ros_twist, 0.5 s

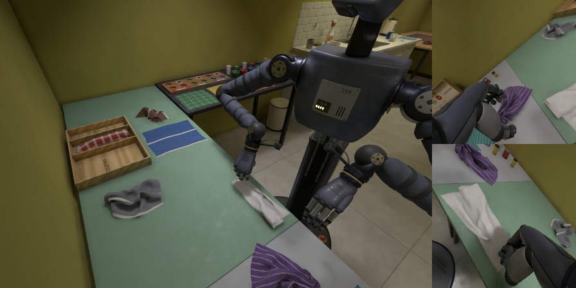R 307 -184 35, -14 -2 -99, 97 18 -14, 0, tips 21 44 80, 17 48 125, 6 44 75, -10 40 66, -22 38 60. L 403 121 177, 13 -4 -99, -96 25 -14, 60, tips 15 -9 124, 21 -84 125, 4 -84 125, -13 -85 122, -28 -87 109. Base. Camera 890 148 732, -59 -53 -61, -68 74 2

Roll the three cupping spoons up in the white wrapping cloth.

right_twist: {linear: {x: -0.002, y: -0.002, z: -0.015}, angular: {x: -0.02, y: -0.01, z: 0.00}}
right_gripper: {position: 0.000}
right_thumb: {thumb_x: 0.000, thumb_y: 0.000, thumb_z: 0.000}
right_index: {index_x: 0.000, index_y: 0.000, index_z: 0.000}
right_middle: {middle_x: 0.000, middle_y: 0.000, middle_z: 0.000}
right_ring: {ring_x: 0.000, ring_y: 0.000, ring_z: 0.000}
right_little: {little_x: 0.000, little_y: 0.000, little_z: 0.000}
left_twist: {linear: {x: 0.000, y: 0.000, z: 0.000}, angular: {x: 0.00, y: 0.00, z: 0.00}}
left_gripper: {position: 0.060}
left_thumb: {thumb_x: 0.000, thumb_y: 0.000, thumb_z: 0.000}
left_index: {index_x: 0.000, index_y: 0.000, index_z: 0.000}
left_middle: {middle_x: 0.000, middle_y: 0.000, middle_z: 0.000}
left_ring: {ring_x: 0.000, ring_y: 0.000, ring_z: 0.000}
left_little: {little_x: 0.000, little_y: 0.000, little_z: 0.000}
cmd_vel: {linear: {x: 0.000, y: 0.000}, angular: {z: 0.000}}
